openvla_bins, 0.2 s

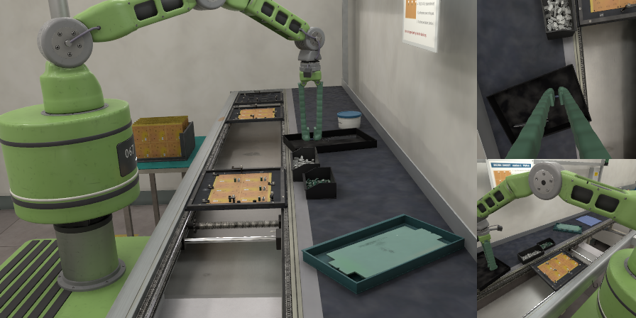R 249 -83 1712, 7 96 29, -99 4 10, 11. Camera 479, -7 -96 -29

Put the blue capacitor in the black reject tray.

129 137 131 128 128 128 15
